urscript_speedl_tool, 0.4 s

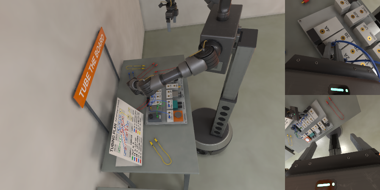R 95 680 1169, 0 100 0, 42 0 91, 110. L -130 1156 975, 50 74 45, 66 1 -75, 11. Base. Camera 2083, -14 77 62, 98 18 0

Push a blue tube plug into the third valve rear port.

speedl(in_tool([0.000, 0.000, 0.000, 0.00, 0.00, 0.00]), a=5) # right
rq_move(0) # right
speedl(in_tool([-0.007, -0.002, 0.008, 0.00, 0.00, 0.00]), a=5) # left
rq_move(255) # left
set_base([0.000, 0.000, 0.000])
